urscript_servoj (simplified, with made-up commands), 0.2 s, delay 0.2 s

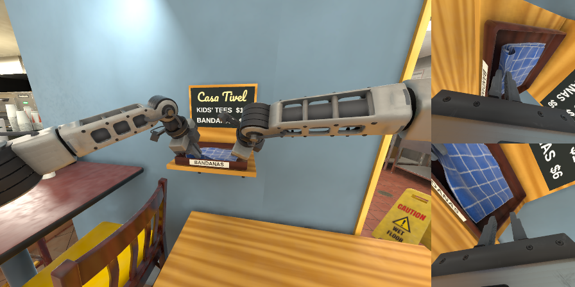R joints 127 21 -113 92 -112 62 -165, 610 -71 462, 84 0 -55, 49 -43 76, 28. L joints 104 28 -82 73 -93 69 124, 626 85 440, 55 -33 -77, 77 -14 62, 7. Torso joints 486. Base. Head 2 15. Camera 133 3 609, 97 3 -26, 3 -100 0
right: servoj([2.2163, 0.3708, -1.9808, 1.5987, -1.9555, 1.0745, -2.8714])
right: rq_move(190)
left: servoj([1.8223, 0.4832, -1.4316, 1.2821, -1.6280, 1.2111, 2.1559])
left: rq_move(238)
set_torso([0.486])
set_base([0.000, 0.000, 0.0000])
set_head([0.0342, 0.2610])

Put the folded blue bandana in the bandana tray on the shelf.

right: servoj([2.2558, 0.3914, -1.9855, 1.6876, -2.0188, 1.1037, -2.7992])
left: servoj([1.8231, 0.4708, -1.4299, 1.2582, -1.6250, 1.2126, 2.1441])
left: rq_move(217)
set_base([0.000, 0.000, -0.0004])
set_head([0.0357, 0.2614])
